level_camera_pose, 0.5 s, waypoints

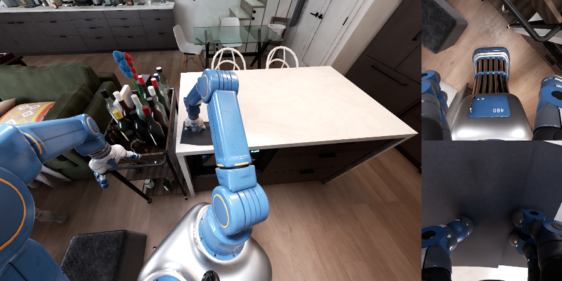R -99 660 588, -3 100 1, -100 -3 -1, 45, tips 0 -35 116, 15 33 117, -15 33 117. L -344 489 242, 0 100 0, 64 0 77, 115, tips 0 72 116, 15 -71 117, -15 -71 117. Camera 684, 0 79 61, 100 0 0
R475665397497600501400497499045t500500500i500500500m500500500 L414622310500600500564500577115t500500500i500500500m500500500

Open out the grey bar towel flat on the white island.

R475666394497600500400497493046t500499500 L414622311
